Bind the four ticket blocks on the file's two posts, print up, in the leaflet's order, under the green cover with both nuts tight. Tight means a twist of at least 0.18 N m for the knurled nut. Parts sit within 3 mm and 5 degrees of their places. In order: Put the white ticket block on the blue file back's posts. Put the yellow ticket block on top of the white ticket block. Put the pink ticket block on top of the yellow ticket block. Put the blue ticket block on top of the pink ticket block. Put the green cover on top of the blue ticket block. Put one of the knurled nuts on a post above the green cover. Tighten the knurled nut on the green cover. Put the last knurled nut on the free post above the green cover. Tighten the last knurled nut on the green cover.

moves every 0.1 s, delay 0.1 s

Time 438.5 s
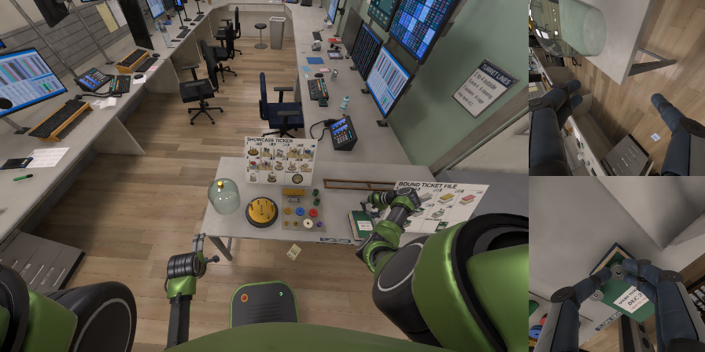C554 R636720349503600496570496429014t500484644i512516645m488516645e586646280 L431704297486571569513570430098t500558645i512443646m488443647e451643187

hold
Rt500511496i500492497m500492497
R499497499500498500500t500501500i500499500m500499500
R499497498500486500500t500498500i500501500m500501500
R499497498501471500500t500498500i500503500m500503500
R499498498501454500500t500497500i500504500m500504500
R499498498501441500500t500493500i500508500m500508500
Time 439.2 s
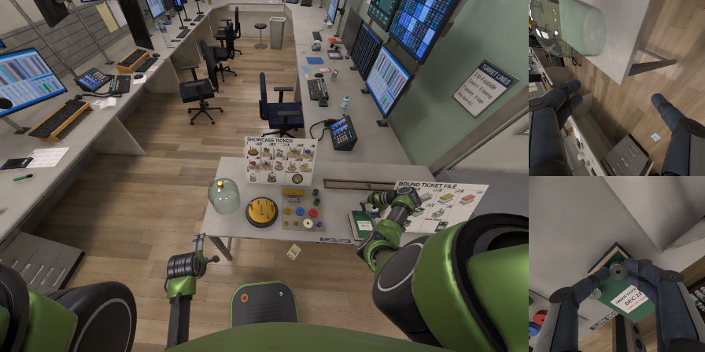C554 R636720349503600497578495438019t500481644i512518646m488517646e587645281 L431704297486571569514570430098t500558645i512443646m488443647e451643187

R499498498500434500500t500491501m500508501
R499498498500431500500i500506501
R498498498500431500500
R498498498500431501500i500502501
R498498498499431500500m500501500
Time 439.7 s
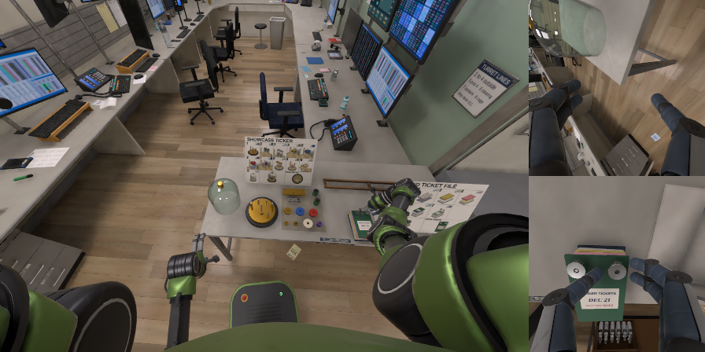C554 R636720349505600501599495512036t500473645i512526646m488526646e594635292 L431704297486571569513570430098t500558645i512443646m488443647e451643187

R499498498499430500500
R500498498499430500500
R500498498500430500500
R500498499500430500500
R500499499500430499500
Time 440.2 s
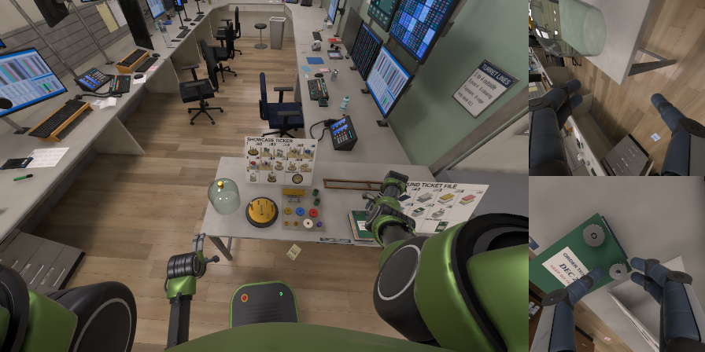C554 R636719349501600505535495593038t500472645i512527647m488527646e592632299 L431704297486571569514570430098t500558645i512443646m488443647e451643187

R500499500500430499500
R500499499500431499500
R500499499500430499500
R500499499501430499500
R500499500501430499500
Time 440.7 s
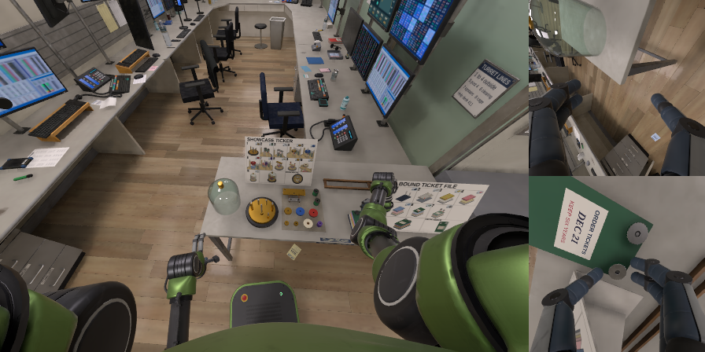C554 R637719349496600504442494581038t500472645i512527647m488527646e582642291 L431704297486571569514570430098t500558645i512443646m488443647e451643187

R500499500501430499500
R500499500501431499500
R499499500502431499500
R499499501502432499500
R499499501502435499500
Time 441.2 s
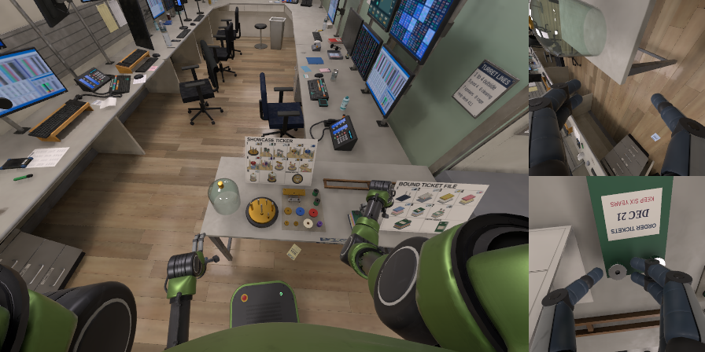C554 R637720349494600499400494495038t500472645i512527647m488527646e574650279 L431704297486571569514570430098t500558645i512443646m488443647e451643187

R500498501502452499500
R501499500502473499500
hold
hold
hold
